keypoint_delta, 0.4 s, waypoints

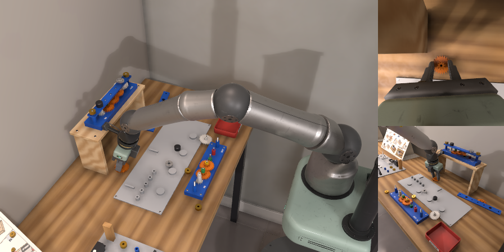R -255 1008 910, -30 95 8, 27 0 96, 34. Camera 1025, -1 67 74, 100 2 0

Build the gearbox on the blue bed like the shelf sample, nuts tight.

R500498501509500531491500466
